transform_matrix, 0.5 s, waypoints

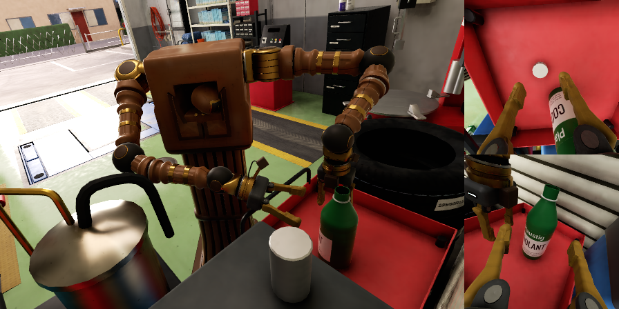R 458 279 939, 25 93 -26, 96 -26 0, 100. L 372 395 866, 0 5 -100, 53 84 4, 61. Camera 955 197 1395, -85 -11 -51, -6 99 -12
right matrix: 0.071 0.965 0.254 0.458 0.247 -0.263 0.933 0.279 0.967 -0.003 -0.257 0.939; gripper: 0.100
left matrix: -0.845 0.535 -0.001 0.372 0.534 0.844 0.049 0.395 0.027 0.041 -0.999 0.866; gripper: 0.061

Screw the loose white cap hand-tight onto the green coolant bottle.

right matrix: 0.070 0.965 0.254 0.457 0.246 -0.264 0.933 0.279 0.967 -0.003 -0.255 0.939
left matrix: -0.869 0.495 -0.001 0.371 0.495 0.869 -0.002 0.393 0.000 -0.002 -1.000 0.851; gripper: 0.060
